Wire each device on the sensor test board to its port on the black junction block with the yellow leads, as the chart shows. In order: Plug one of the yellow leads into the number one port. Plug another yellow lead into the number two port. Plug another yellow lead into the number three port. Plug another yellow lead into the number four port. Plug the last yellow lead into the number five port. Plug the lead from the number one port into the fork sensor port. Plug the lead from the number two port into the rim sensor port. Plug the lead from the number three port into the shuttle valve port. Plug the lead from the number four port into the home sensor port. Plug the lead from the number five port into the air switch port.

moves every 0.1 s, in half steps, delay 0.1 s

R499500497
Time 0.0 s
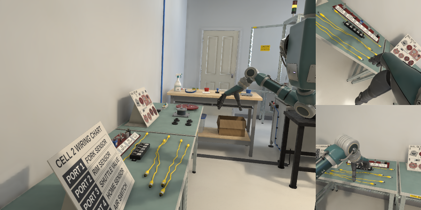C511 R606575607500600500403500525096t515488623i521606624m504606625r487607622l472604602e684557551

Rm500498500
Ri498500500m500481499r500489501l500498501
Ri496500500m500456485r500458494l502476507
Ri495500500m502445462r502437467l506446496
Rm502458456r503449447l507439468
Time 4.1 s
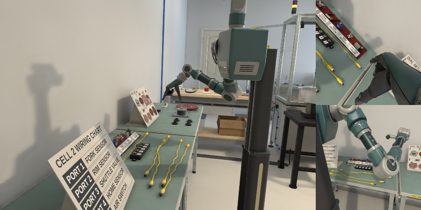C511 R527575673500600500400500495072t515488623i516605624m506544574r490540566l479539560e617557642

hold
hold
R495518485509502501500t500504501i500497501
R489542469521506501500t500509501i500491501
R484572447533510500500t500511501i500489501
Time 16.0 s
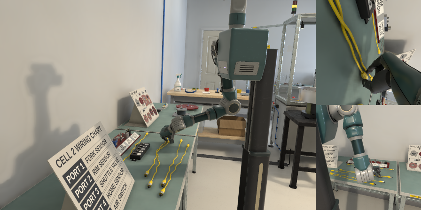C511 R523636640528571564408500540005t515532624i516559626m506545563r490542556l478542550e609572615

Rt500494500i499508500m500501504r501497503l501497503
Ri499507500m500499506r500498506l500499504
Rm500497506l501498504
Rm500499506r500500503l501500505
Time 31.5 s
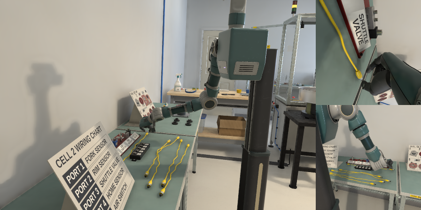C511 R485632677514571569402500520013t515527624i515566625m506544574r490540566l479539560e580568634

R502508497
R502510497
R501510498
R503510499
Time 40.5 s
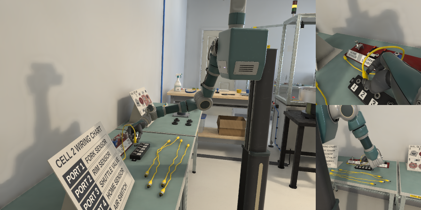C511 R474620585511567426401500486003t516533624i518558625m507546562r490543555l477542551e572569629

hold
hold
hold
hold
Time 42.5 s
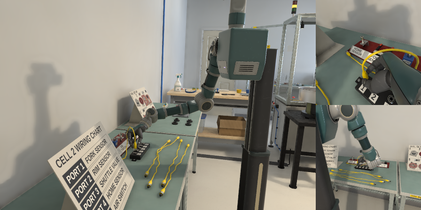C511 R475625575510573433401501485003t516534624i518558625m507545562r490543556l478542551e573570626

R501508498
R501508498
hold
R504506498t503519493i502480491
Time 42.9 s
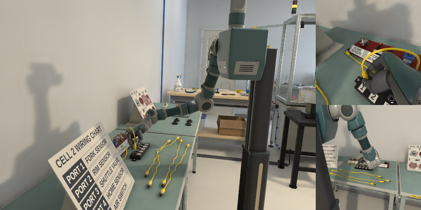C511 R475626575510573433401501486002t517534623i518558625m507545562r490543556l478542551e572570625

R504504498t503523491i503476489
Rt503527489i504473486
Rt503530486i505470484
Rt504533484i507468482
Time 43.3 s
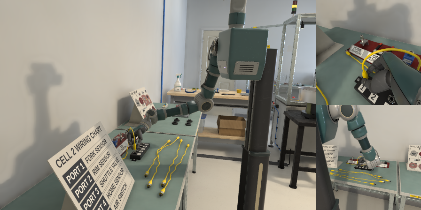C511 R475626575510573433401500486002t517534624i516557625m507545562r490543556l478542551e572570625

R506504499t504535482i507467480
R506508499t504534483i507466480
R507510500
R507514500
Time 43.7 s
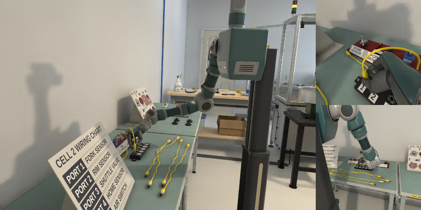C511 R475627575510573433401500486001t518534623i516557625m507545562r490543556l478542551e572570625

R508518498
R510520499
R510522499
R511526498t500534483
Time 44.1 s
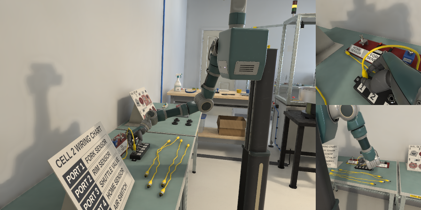C511 R474627575509573432401499486001t520535623i516557625m507545562r490543556l478542551e572571624

R513528499
hold
R513526499503498495500
R511518498
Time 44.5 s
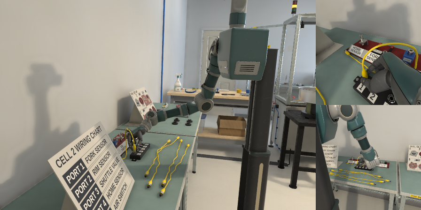C511 R474628575509573432401499486001t521535623i516557625m507545562r490543556l478542551e571571624

R511510498
R511508498
hold
R511510498
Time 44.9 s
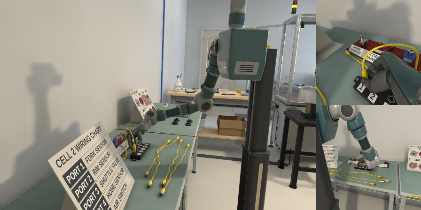C511 R474627575510573432401500486001t520535623i516557625m507545562r490543556l478542551e571571624

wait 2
R513514499
R515518498
R515524498
R515528498
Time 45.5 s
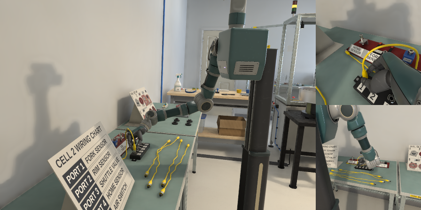C511 R474628575510573432401500486001t520535623i516557625m507545562r490543556l478542551e572571624

R517532499
R515528498
R515528498
hold
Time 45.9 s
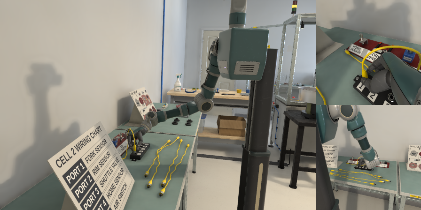C511 R475629575509573432401499486001t520535623i517557625m507545562r490543556l478542551e571571624

R514518497
R514510497
R512508496
hold
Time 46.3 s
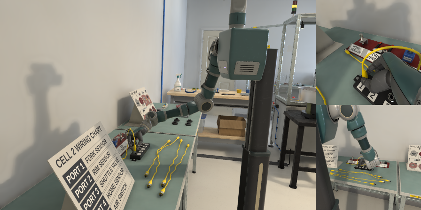C511 R475629575510573432401500486001t520535623i516557625m507545562r490543556l478542551e572571624

hold
R513506499t500526489i505473487
R511502498t500509497i502490497
R511502498t500499500i500500499
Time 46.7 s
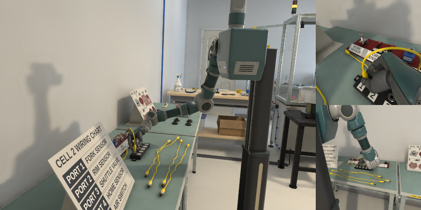C511 R475628575510573433401500486002t519535623i516557625m507545562r490543556l478542551e572571624

Rt501499500i500501500
Rt501498500i500501500
R507502500t501497500
R505490508t499495500i499503499m500500502r500499501l500499501
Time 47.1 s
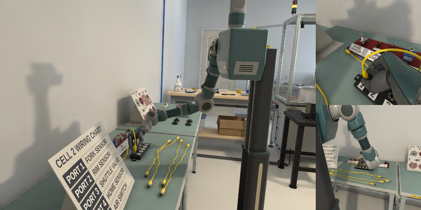C511 R476628575510573433401501485005t520533623i516562626m507545562r490543556l478542551e573571625

R502478520t497495501i499504499m500497504r500500503
R502462537504502500500i499503499m500500505r500499504l501498505
R509454553511504502500t497498501m500498506r500497505l500499503
R530456571528510504500m500500507r500498506l501498506
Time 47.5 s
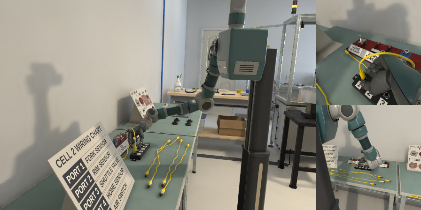C511 R476624579511574434401501486012t518528624i515566625m507543566r490543559l478541553e574569628

R552464583544514505500t498500500r499500503
R573478582557518503500m499501504r500500503l501499504e588484540
R582492580565522501500r500500502e594496505
R585502578572524498500e591504480
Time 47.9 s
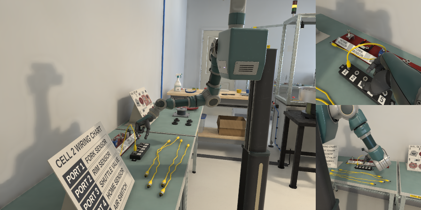C511 R485618598503590457400501496013t515527625i515567625m507543573r490541564l479539558e588565640

R585504583574526495500e583506467
R586506585575526491500
R584508587574526488500
R584514584573526482500
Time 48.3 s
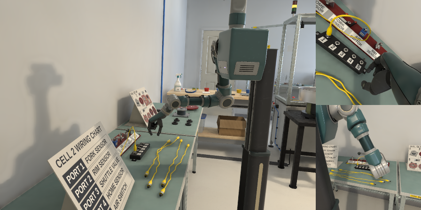C511 R503618618502600507401501516013t515527624i515567625m506543574r490541565l479539559e606566634

R579520581572526480500
R566536568563522479500
R550554551553518479500
R529558528539514484500
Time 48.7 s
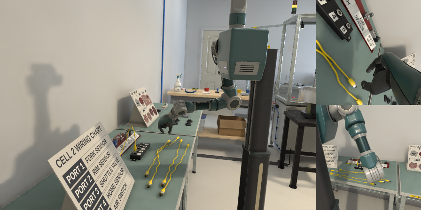C511 R519621636518584552406500534013t515527624i515567625m506543574r490541565l479539559e612567627

R510552506521508490500
R502532497
R502514497503500499500
hold
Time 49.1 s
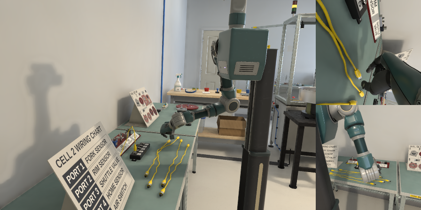C511 R523631641528571564408501540013t515527624i515567625m506543574r490541565l479539559e609570621

hold
hold
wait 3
R501502498
hold
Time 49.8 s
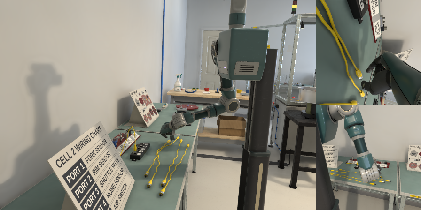C511 R523631641528571565408500540013t515527624i515567625m506543574r490541565l479539559e609570621

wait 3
R498500499
R496502500501502498500
R494506498
R495508497
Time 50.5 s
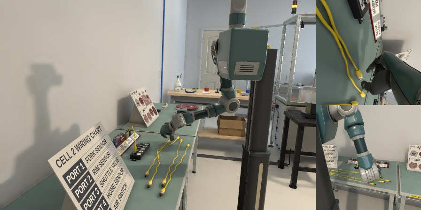C511 R523632641529571565408500540013t515527624i515567625m506543574r490541565l479539559e608571621

R497510498
R501512498e496498507
R501512498
R501510498
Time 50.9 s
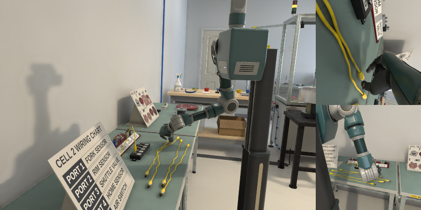C511 R522634641529570565409501541013t515527624i515567625m506543574r490541565l479539559e606571621

R501510498
R501510498
R501512498
R501510498
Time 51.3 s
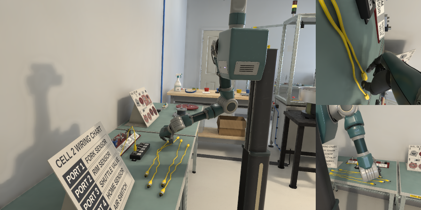C511 R522637641529570565409501540013t515527624i515567625m506543574r490541565l479539559e605571621

R501500498
R501498498t501505499i501497500
Rt501510498i501492499m500500498r500500498l500501498
Rt502514496i502488497m500500497r500500497l501500497
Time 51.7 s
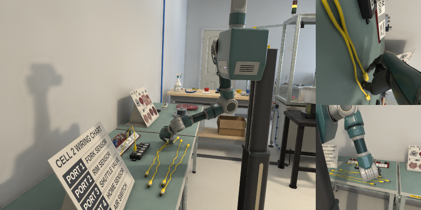C511 R522637641529570565409501541012t515528624i515567625m506543574r490541565l479539559e605571620

Rt501510497i502488497l501500497
Rt501509497i501491497m500500497r500500497l501500497
Rt500507499i501492498m500500497r500500497
Rt499498501i499501500m500500497l500500498
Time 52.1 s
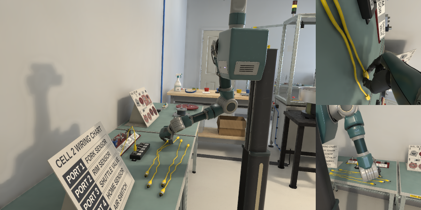C511 R522637641529570565409501541001t516536622i516561624m506543570r490541562l479539556e605571620

Rt500503499i500497499m500500497r500500497l500500498
Rt501510497i501491497m500500497l500501498
Rt501513495i502487496r500501498
R501498498t501514496i502487496m500501498r500501498l500501499
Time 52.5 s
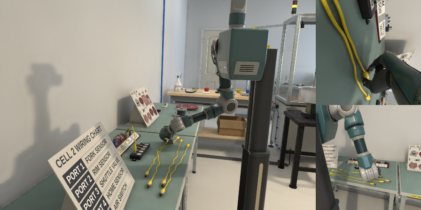C511 R522637641529571565409501541002t515535623i516561624m506543566r490541559l479540553e605571620

Ri502487496m500501498l500501499
Rr499501498l500501499
Rt501514495i502485495m500501498l500501499
Rr499501499
hold
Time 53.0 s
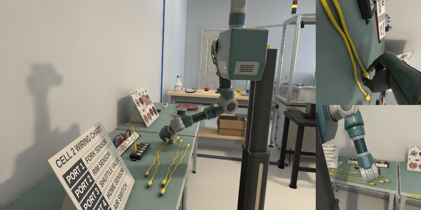C511 R522637641529571565409501541001t515537623i516561624m506545563r490542556l478541551e605571620

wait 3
R501496498
R501492498
R501486498
R499478494
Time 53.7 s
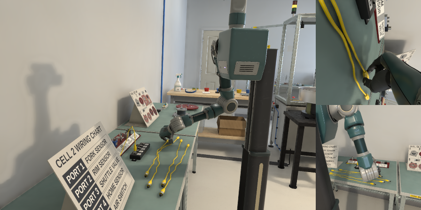C511 R522636641529571565409501541001t515537623i516561624m506545562r490542556l478542551e606571621

R496472491
R498468489
R499476490
R500488493
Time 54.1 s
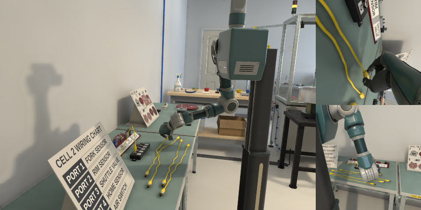C511 R521630639529571565409501541001t515537623i516561624m506545562r490542556l478542551e606571621

hold
hold
R499496497499500502500
R497478493493498503500
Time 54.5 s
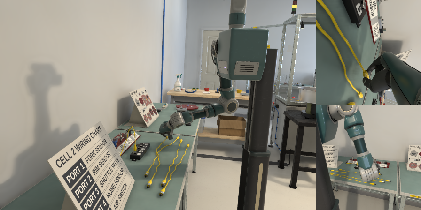C511 R521630639529571565409501541001t515537623i516561624m506545562r490542556l478542551e607571620

R492456483484494506500
R483436456471488512500
R476426426459484516500
R476436397450482518500e515494502
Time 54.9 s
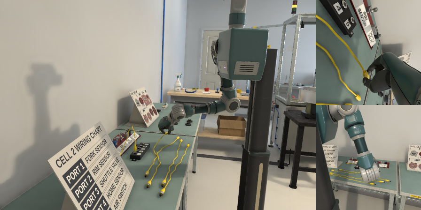C511 R518620632521582554406501535001t515537623i516561624m506545562r490542556l478542551e610570622

R475456380447482516500t502518493i503481493e508500495
R473472374445482515500t503522491i504478491e500504488
R472478373444482514500t503526489i505475489
R470482372440480512500t504529486i506472486
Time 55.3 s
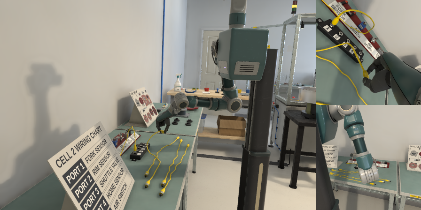C511 R512612606505598521402500522001t515537623i516560624m506545562r490542556l478542551e612570621

R463486379437478510500t504532484i506469484
R442494413434478507500t505533482i507467482r500501499
R419500456430478505500
R408504507435480501500
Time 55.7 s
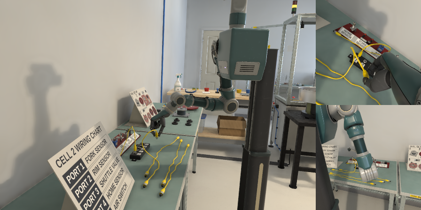C511 R504609584499598482400500508000t515538623i516560624m506545562r490543556l478542551e606571620

R403508548443484500500e409476580
R407518564451486499500e412484546
R415532562452488498500e408492517
R433542550456488498500e411496495
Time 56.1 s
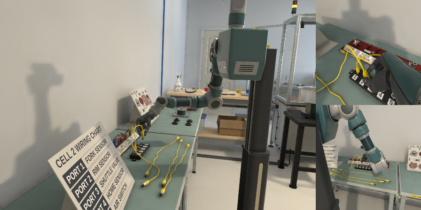C511 R483612590506580440400501492000t515538623i516561624m506545562r490543556l478542551e588568634

R459546531469492500500e431500482
R485540512481496500500t504534483i507465482
R501522503
Rt504532483i507466482
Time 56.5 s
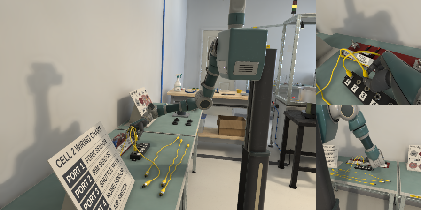C511 R475620595511566425401500486000t515538623i516561625m506545562r490543556l478542551e573568632

Rt503526488i505472487l500501499
R501500498t502518493i503479492m500501499r500501499
Rt502515495i503482494
hold
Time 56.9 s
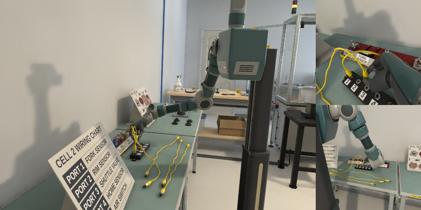C511 R475621595511566426401500486001t515537623i515561625m506546562r490544555l478543550e573568631

Rm500499501
hold
hold
hold
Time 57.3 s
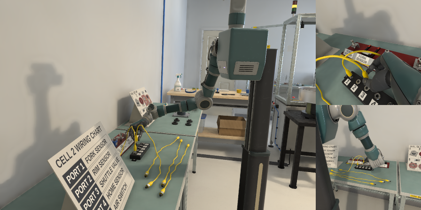C511 R475621595511566426401500486001t515536624i516560625m506545562r490544555l478543550e573568631

hold
hold
hold
hold
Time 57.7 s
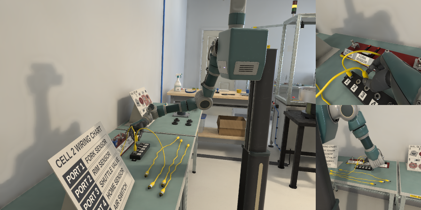C511 R475621595511566426401500486001t515536624i516560625m506545562r490544555l478543550e573568631

hold
R507498481503500499500
R511500464505500496500
R511504453506498494500
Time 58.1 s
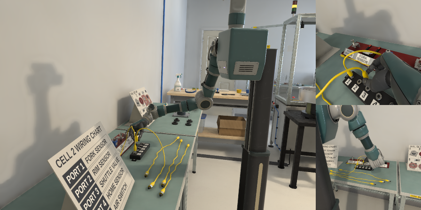C511 R476621593511567426401501486001t515536624i516560625m506545562r490544555l478543550e573568631

R508506453506498494500
R507508467
R505510482503500499500
R504512493
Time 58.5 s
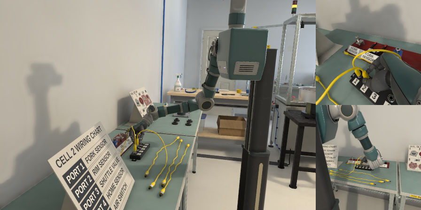C511 R478622585514569429401505485001t515536624i516560625m506545562r490544555l478543550e574569629

R502510497
R501510498
R501508498
R503506499
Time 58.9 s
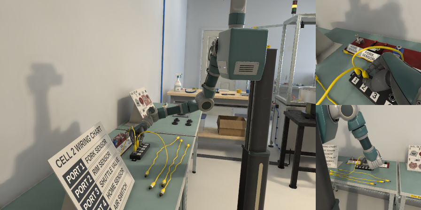C511 R477625585514569429401504485001t515536624i517560625m506545562r490544555l478543550e574570628

R503506499t502520493i503481493r500499501l500499501
Rt502523490i503477490
Rt503527488i504474488
R502502497t503530486i502470485l501500500
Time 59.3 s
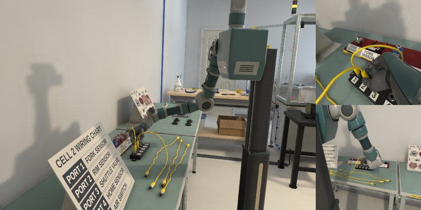C511 R478626585514569429401505485000t516537624i522560626m506545562r490543556l478542551e573570628

Rt504533483i501467482
Rt506536481i507464480
hold
hold
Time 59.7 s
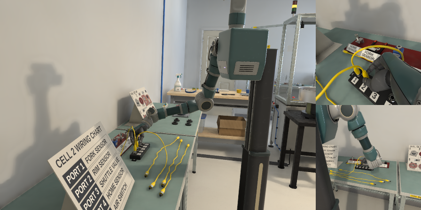C511 R477626585514569429401504485000t515537624i516560625m506545562r490543556l478542551e573570628

hold
hold
R506506499
R506510499
R507514500
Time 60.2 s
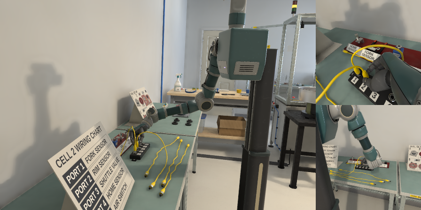C511 R477626585514569429401504485000t515537624i516560625m506545562r490543556l478542551e573570627

R507516500
R508520498
R508524498
R511526498
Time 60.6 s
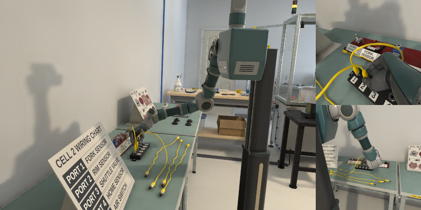C511 R477627585513569428401503485000t517537624i517560625m506545562r490543556l478542551e573570627

R509524496
Rt502536481
hold
R509512496
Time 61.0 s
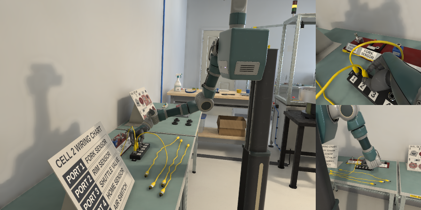C511 R477628585513569428401503485000t517537624i517560625m506545562r490543556l478542551e572570626

R508504495
R507504497t503536481
hold
hold
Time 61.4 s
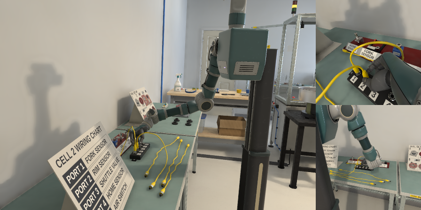C511 R477628585513569429401504485000t516537624i516560625m506545562r490543556l478542551e573570627

R507502497t502520492i503481492
R507498497t500499500i500499500
Ri500501500
Rt500498500i499501500
Rt500498500i499501500
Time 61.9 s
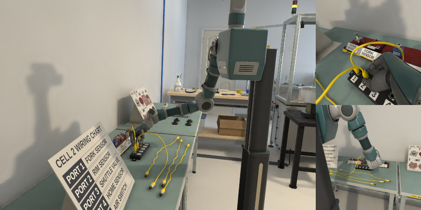C511 R478627585514569429401504485003t516535624i517562626m506545562r490543556l478542551e574570627

R503498499t500497500i499501500
R500488512t500493500i499505499m500499504r500500503l500499503
R498474525i499506499r500499504
R504460545506502502500m500499508r500497505l501498506
